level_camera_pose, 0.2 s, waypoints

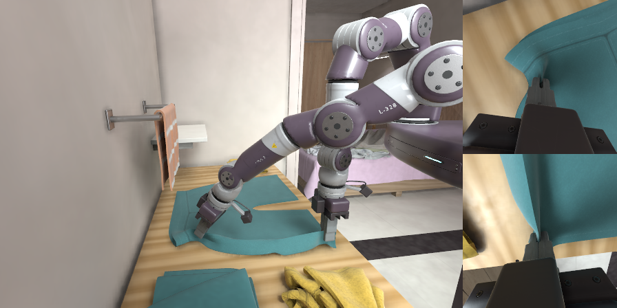R 255 401 599, 0 100 0, -15 0 99, 5. L -100 407 637, -45 86 22, 43 0 90, 4. Base. Camera 1212, -1 26 96, 100 3 0
R564600400500600500485500599005 L475602409455586522543500590004 B500500500

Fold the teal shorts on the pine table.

R563596402500600500485500599002 L475599410454586523544500590003
